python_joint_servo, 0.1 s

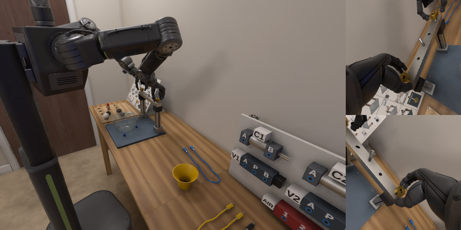R joints 106 36 -133 121 41 -58 107, 491 -132 230, -1 0 -100, 100 0 -1, 34, tips 12 16 105, 20 62 106, 5 63 105, -9 35 54, -18 33 47. L joints 110 29 -141 100 73 -14 40, 543 93 230, 0 1 -100, -70 72 1, 35, tips 13 -16 105, 20 -63 106, 5 -63 105, -8 -34 54, -18 -33 48. Torso joints 851. Base. Camera -139 -853 590, 65 62 -44, 69 -72 2
right.servo_j([1.857, 0.622, -2.318, 2.103, 0.710, -1.015, 1.863])
right.gripper.move(0.034)
right.move_thumb(0.012, 0.016, 0.105)
right.move_index(0.020, 0.062, 0.106)
right.move_middle(0.005, 0.063, 0.105)
right.move_ring(-0.009, 0.035, 0.054)
right.move_little(-0.018, 0.033, 0.047)
left.servo_j([1.924, 0.506, -2.465, 1.748, 1.276, -0.238, 0.698])
left.gripper.move(0.035)
left.move_thumb(0.013, -0.016, 0.105)
left.move_index(0.020, -0.063, 0.106)
left.move_middle(0.005, -0.063, 0.105)
left.move_ring(-0.008, -0.034, 0.054)
left.move_little(-0.018, -0.033, 0.048)
torso.move(0.851)
base.move(0.000, 0.000, 0.000)

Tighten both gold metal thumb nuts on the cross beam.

right.servo_j([1.840, 0.700, -2.299, 2.102, 0.671, -0.892, 1.673])
right.move_thumb(0.013, 0.016, 0.105)
right.move_middle(0.005, 0.062, 0.106)
right.move_ring(-0.009, 0.034, 0.054)
right.move_little(-0.018, 0.033, 0.048)
left.servo_j([1.831, 0.584, -2.300, 1.801, 0.985, -0.468, 1.034])
left.gripper.move(0.034)
left.move_thumb(0.013, -0.015, 0.105)
left.move_index(0.019, -0.062, 0.105)
left.move_middle(0.005, -0.063, 0.106)
left.move_ring(-0.008, -0.034, 0.055)
left.move_little(-0.017, -0.033, 0.049)
